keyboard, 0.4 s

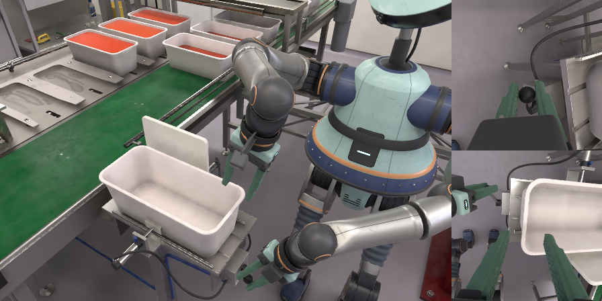R 26 497 505, -20 97 13, -82 -24 52, 46. L 48 726 435, -54 83 15, -67 -53 52, 21. Camera 727, 0 62 78, 100 0 0

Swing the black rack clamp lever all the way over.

L> a3 r5 j1 x6
